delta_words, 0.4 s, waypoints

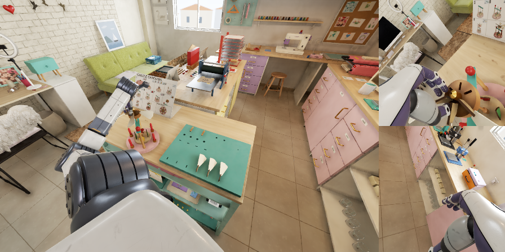R 446 297 104, 0 100 0, 93 0 38, 96, tips 15 -12 123, 21 106 124, 4 106 125, -13 107 122, -28 104 102. L -341 457 623, -6 100 2, 76 6 -65, 20, tips 15 -31 123, 23 -66 125, 6 -65 125, -10 -40 64, -21 -39 58. Head 51 42. Camera 720, 0 67 74, 100 0 0

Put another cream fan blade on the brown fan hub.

R away 1 ccw 1 L right 7 up 35 near 6 cw 6 open 6t500505501i500498500m500498500r500499501l500500502 E495500
